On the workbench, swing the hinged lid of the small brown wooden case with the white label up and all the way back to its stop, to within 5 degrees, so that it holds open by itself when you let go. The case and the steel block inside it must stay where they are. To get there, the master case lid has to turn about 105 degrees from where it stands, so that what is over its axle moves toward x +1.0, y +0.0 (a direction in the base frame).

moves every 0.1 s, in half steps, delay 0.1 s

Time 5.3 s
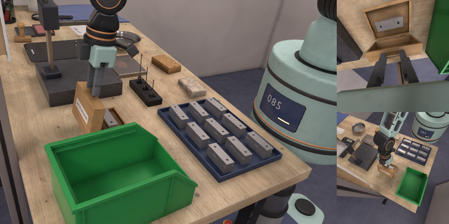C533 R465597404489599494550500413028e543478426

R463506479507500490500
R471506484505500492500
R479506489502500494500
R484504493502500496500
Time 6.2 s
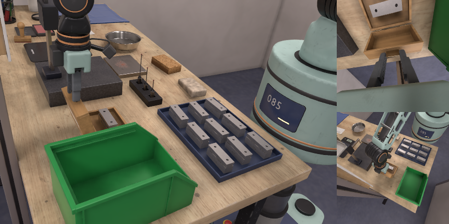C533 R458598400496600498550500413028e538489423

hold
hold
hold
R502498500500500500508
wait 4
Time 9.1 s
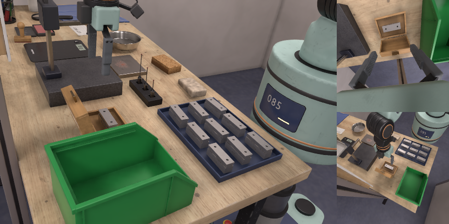C533 R471577407496600498550500413080e551467428

hold
hold
hold
hold
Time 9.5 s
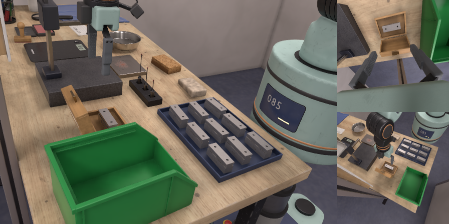C533 R471577407496600498550500413080e551467428

done
